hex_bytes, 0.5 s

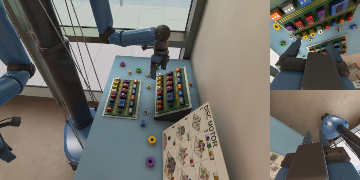R -453 572 243, 0 100 0, -71 0 70, 30. L 127 576 701, 2 100 -2, -62 -1 -79, 94. Base. Camera 761, 0 72 70, 100 0 0

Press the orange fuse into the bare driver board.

800800800800800800AE39DA3EE76483486346F002800800800
